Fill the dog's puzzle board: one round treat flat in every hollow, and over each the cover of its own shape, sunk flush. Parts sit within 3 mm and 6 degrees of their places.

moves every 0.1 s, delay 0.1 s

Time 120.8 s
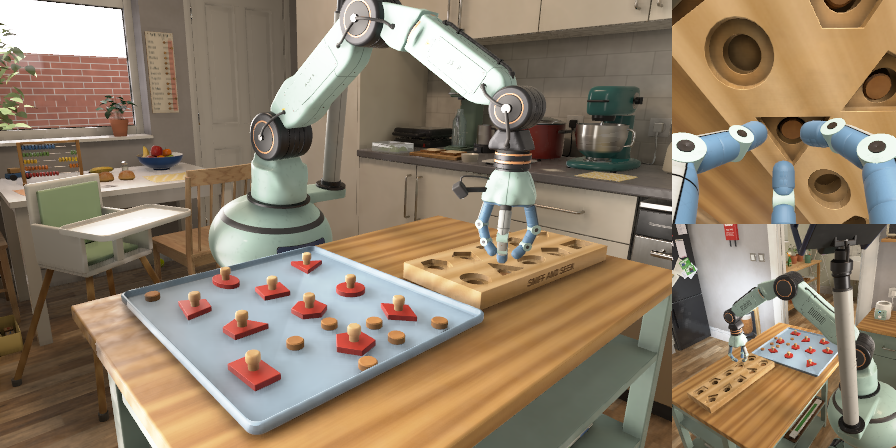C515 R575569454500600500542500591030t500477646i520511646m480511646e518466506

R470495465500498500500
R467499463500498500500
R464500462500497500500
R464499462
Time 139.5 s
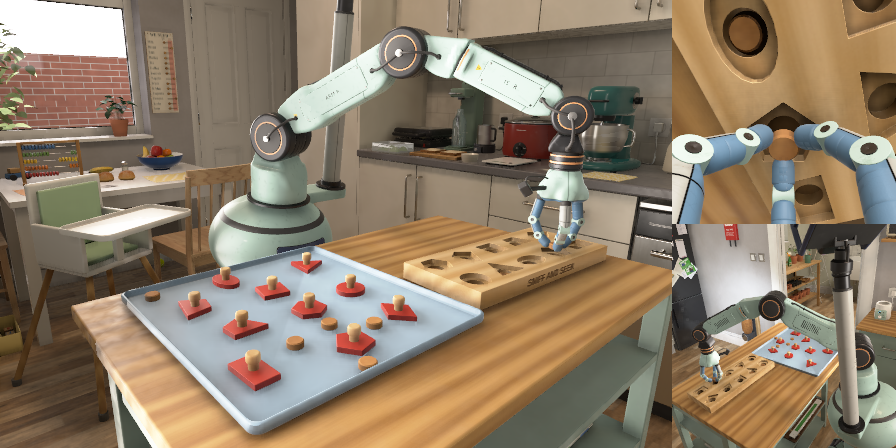C515 R613575483500600500522500598020t500482646i515509646m484509646e539481518

hold
hold
hold
Rt500504499i495498498m505497498
Rt500501500i499500500m501500500
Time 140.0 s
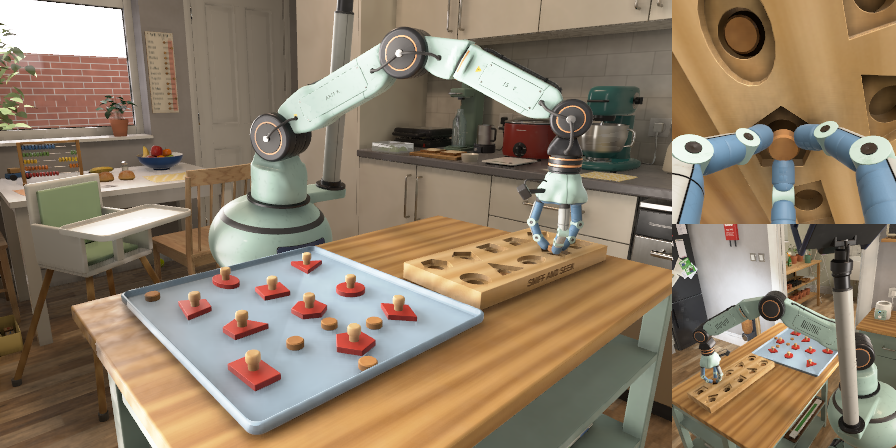C515 R612576483500600500522500598020t500482646i515509646m484509646e539481518

Rt500498500i502501500m498501500
Rt500497500i503501500m498501500
hold
hold
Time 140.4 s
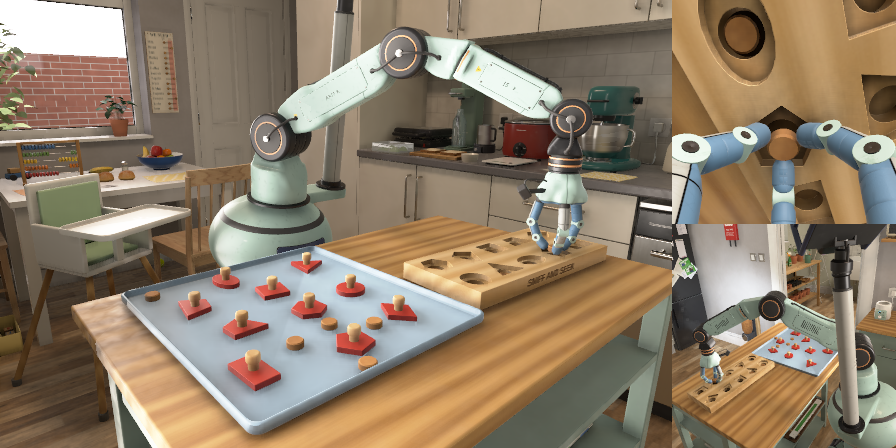C515 R612576483500600500522500598025t500479646i518510646m482510646e539481518

Ri501501500m499501500
Rt500499500i502501500m498501500
hold
Rt500499500m499501500
Rt500499500
R500497500
R501491500
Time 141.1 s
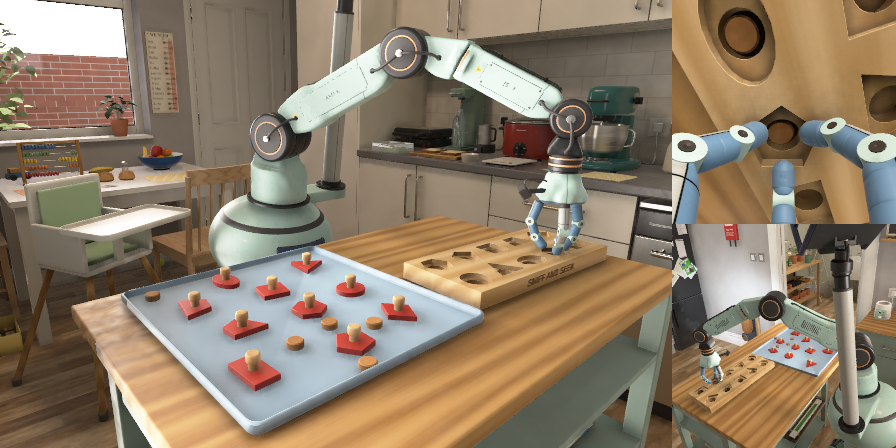C515 R612576483500600500522500598030t500477646i520511646m480511646e539481518

R497485497500501500500
R490482491500503500500
R480484484500506500500
R470490478500508500500
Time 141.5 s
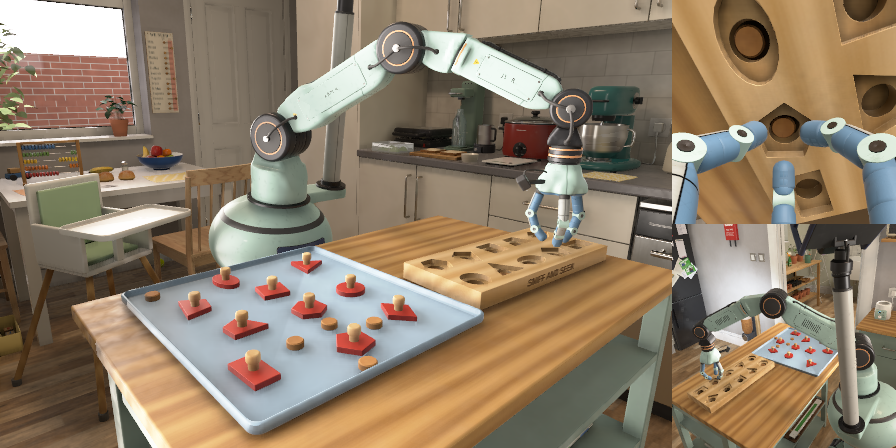C515 R609569481500600500525500597030t500477646i520511646m480511646e535476517

R463495473500509500500
R458498470500511500500
R457499471500511501500t500499500i501501500m499501500
R457499471500511501500
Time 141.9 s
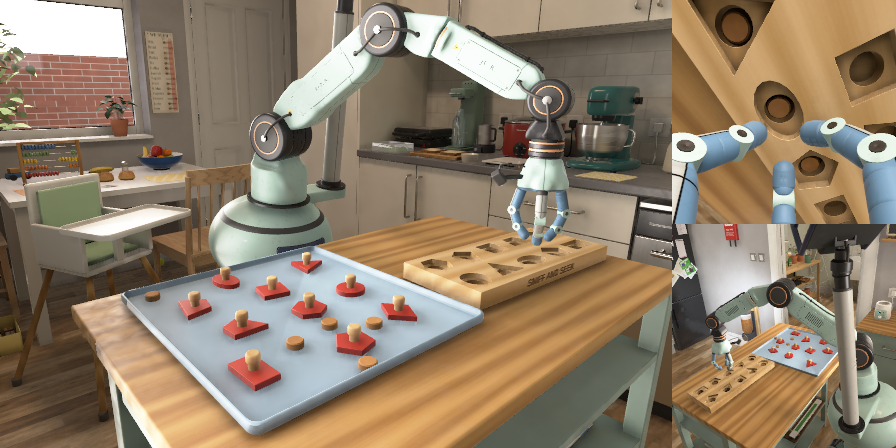C515 R595567471501600500538500593030t500477646i520511646m480511646e528470514

R457499472500511500500
R454500470500511500500
R454500470500511501500
R455500470500511501500
